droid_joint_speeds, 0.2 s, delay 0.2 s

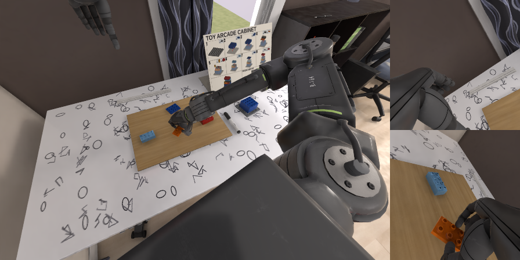R joints 96 60 -125 125 35 -41 67, 455 -182 768, 1 1 -100, 90 43 1, 16, tips 14 19 91, 14 59 92, 5 38 54, -8 35 48, -18 35 44. L joints 125 1 -99 68 91 -81 67, 563 -82 1120, 0 0 -100, -100 0 0, 81, tips 13 10 103, 18 -89 104, 3 -90 105, -11 -90 102, -24 -88 86. Torso joints 621. Base. Head -33 55. Camera 115 -41 1280, 48 -32 -82, -55 -84 0

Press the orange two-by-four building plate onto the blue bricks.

[0.09, 0.60, -0.03, -0.01, 0.24, 0.19, -0.48, 0.98, 0.000, 0.000, 0.000, 0.000, 0.000, 0.000, 0.000, 0.000, 0.000, 0.000, 0.000, 0.000, 0.000, 0.000, 0.000, 0.00, 0.00, 0.00, 0.01, 0.00, 0.00, 0.00, 0.00, 0.000, 0.000, 0.000, 0.000, 0.000, 0.000, 0.000, 0.000, 0.000, 0.000, 0.000, 0.000, 0.000, 0.000, 0.000, 0.001, 0.000, 0.000, 0.00, 0.00, 0.00]
